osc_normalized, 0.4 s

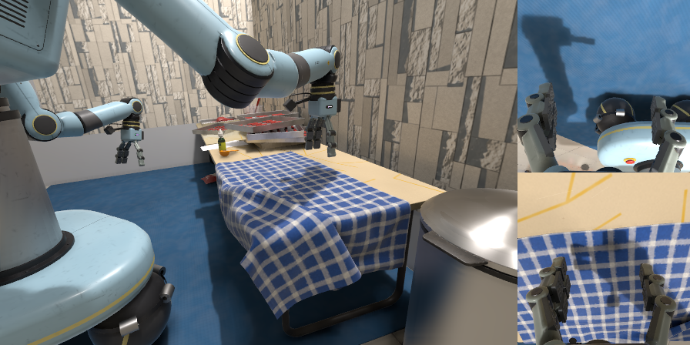R 534 -509 394, -1 1 -100, -70 -72 0, 83. L 462 242 312, -25 0 -97, 0 -100 0, 104. Camera -158 -704 582, 82 47 -32, 48 -88 -7

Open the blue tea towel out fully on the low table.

[0.007, 0.003, -0.036, 0.006, -0.015, 0.000, -0.60, 0.018, 0.001, -0.048, -0.006, -0.007, 0.000, -1.00]
